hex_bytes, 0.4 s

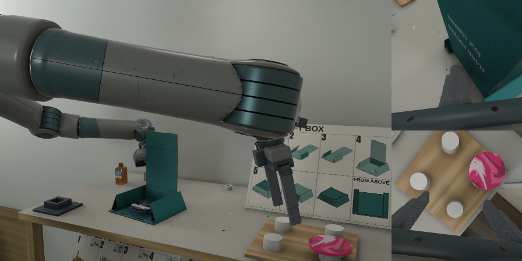R 213 316 846, 23 97 2, 10 0 -100, 112. L -105 380 1197, 36 71 -61, -86 0 -51, 0. Base. Camera 421, 0 15 99, 100 1 0

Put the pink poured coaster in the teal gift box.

A9BA519098097F78251F58027FE803800800800FF1800800800
